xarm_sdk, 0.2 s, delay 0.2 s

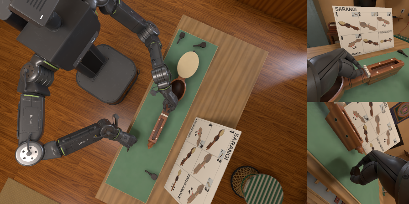R 529 -258 55, 15 -22 -96, 97 21 11, 16, tips 13 19 104, 12 58 106, 5 37 55, -8 34 49, -18 33 45. L 599 -27 108, 9 -64 -76, -99 -13 0, 0, tips 13 -32 104, 14 -47 105, 5 -37 63, -8 -34 55, -18 -33 50. Base. Camera 578 -95 1095, -6 7 -100, 84 55 -1
right.set_servo_cartesian([529.0, -258.2, 55.1, 173.6, 14.1, 100.4])
right.set_gripper_position(164)
right.move_thumb(12.6, 19.4, 104.4)
right.move_index(12.0, 58.0, 105.8)
right.move_middle(5.5, 37.1, 55.2)
right.move_ring(-7.8, 33.6, 49.5)
right.move_little(-17.7, 33.3, 44.9)
left.set_servo_cartesian([598.8, -27.2, 107.8, -179.8, -40.2, -82.5])
left.set_gripper_position(0)
left.move_thumb(12.7, -31.7, 104.3)
left.move_index(13.5, -47.2, 105.3)
left.move_middle(5.2, -36.6, 62.6)
left.move_ring(-8.3, -33.9, 55.4)
left.move_little(-17.8, -32.9, 49.9)
base.move(0.0, 0.0, 0.0)

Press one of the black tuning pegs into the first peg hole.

right.set_servo_cartesian([512.3, -201.1, 74.3, 165.1, 21.5, 130.2])
right.set_gripper_position(2)
right.move_thumb(13.8, 33.3, 101.4)
right.move_index(14.3, 45.8, 102.8)
right.move_middle(5.5, 38.1, 52.8)
right.move_ring(-8.8, 35.2, 48.0)
right.move_little(-17.8, 34.8, 43.7)
left.set_servo_cartesian([599.1, -27.7, 106.1, -179.8, -40.2, -82.5])
left.move_thumb(12.8, -31.5, 104.4)
left.move_index(13.5, -47.3, 105.3)
left.move_middle(5.2, -36.6, 62.7)
left.move_ring(-8.3, -34.0, 55.2)
left.move_little(-17.6, -33.0, 50.0)
